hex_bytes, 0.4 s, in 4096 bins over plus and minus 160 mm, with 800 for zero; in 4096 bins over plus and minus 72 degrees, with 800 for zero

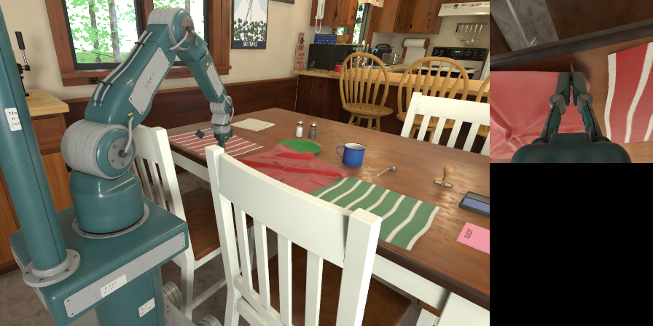R -80 423 1069, 1 100 1, -56 -1 83, 2. Base. Camera 1232, 1 39 92, 100 -3 0

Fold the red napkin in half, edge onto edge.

51282657C7E07B27FFFFF800800800
